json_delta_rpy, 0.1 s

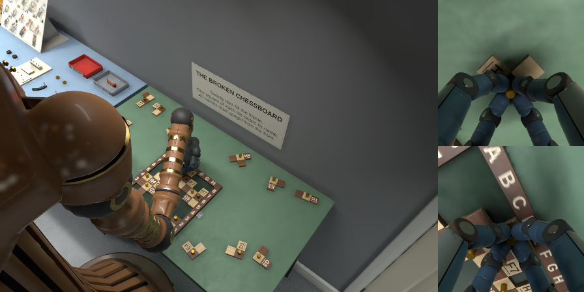R 544 13 42, 0 0 -100, 30 -95 0, 7, tips 0 -14 178, 14 0 178, 0 13 178, -12 0 178. L 389 286 32, 0 0 -100, -40 92 0, 13, tips 0 16 179, 17 0 179, 0 -17 180, -16 0 179. Base. Camera -51 -607 1202, 51 39 -77, 63 -77 3

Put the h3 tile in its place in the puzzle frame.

{"right": {"position": {"x": -0.2, "y": -0.7, "z": -2.1}, "grip": 0.00}, "left": {"position": {"x": 0.0, "y": -0.5, "z": -0.8}, "grip": 0.00, "thumb": {"thumb_x": 0.0, "thumb_y": 1.2, "thumb_z": -0.3}, "ring": {"ring_x": 1.9, "ring_y": 0.0, "ring_z": -0.3}}}
